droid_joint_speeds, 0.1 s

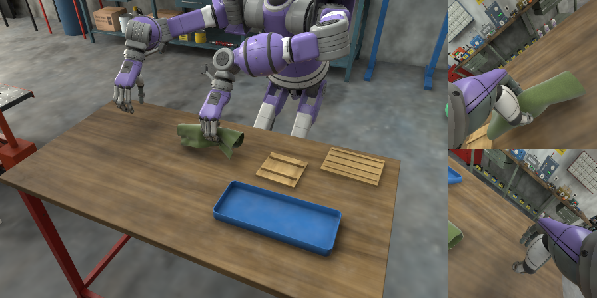R joints 100 49 -56 93 -119 76 -153, 623 -234 977, 0 0 -100, 98 17 0, 46, tips 15 16 124, 21 77 125, 4 77 125, -13 78 121. L joints 130 22 -108 101 58 -73 94, 572 22 917, 0 1 -100, -99 -12 0, 28, tips 16 -14 125, 22 -58 127, 4 -56 127, -13 -60 121. Torso joints 383. Base. Camera 1262 553 1510, -65 -46 -60, -55 84 -4

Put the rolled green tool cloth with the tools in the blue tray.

[0.01, -0.01, 0.00, 0.01, -0.01, 0.01, 0.01, 0.52, 0.000, 0.000, 0.000, 0.000, 0.000, 0.000, 0.000, 0.000, 0.000, 0.000, 0.000, 0.000, 0.05, 0.31, 0.02, 0.06, 0.03, 0.09, -0.24, 0.86, 0.000, 0.000, 0.000, 0.000, 0.000, 0.000, 0.000, 0.000, 0.000, 0.000, 0.000, 0.000, 0.000, 0.000, 0.000, 0.00]
